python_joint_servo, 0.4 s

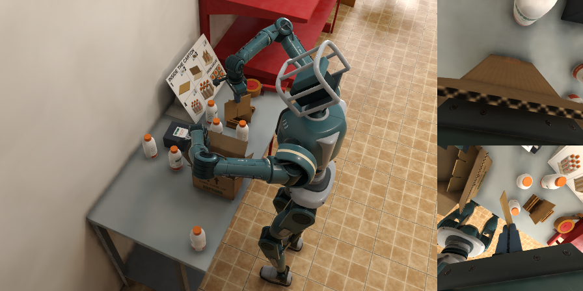R joints 124 30 -103 107 121 -92 25, 377 -99 1196, -6 -7 -100, 74 -67 0, 2. L joints 105 29 -122 97 -75 66 60, 453 133 984, -7 0 -100, -1 -100 1, 2. Torso joints 482. Base. Camera -48 1089 2432, 25 -58 -78, -92 -39 -1
right.servo_j([2.163, 0.519, -1.791, 1.859, 2.119, -1.603, 0.430])
right.gripper.move(0.002)
left.servo_j([1.829, 0.509, -2.131, 1.697, -1.311, 1.153, 1.045])
left.gripper.move(0.002)
torso.move(0.482)
base.move(0.000, 0.000, 0.000)

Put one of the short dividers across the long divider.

right.servo_j([2.154, 0.316, -1.704, 1.769, 2.154, -1.611, 0.291])
right.gripper.move(0.000)
left.servo_j([1.828, 0.510, -2.131, 1.697, -1.312, 1.152, 1.045])
left.gripper.move(0.000)
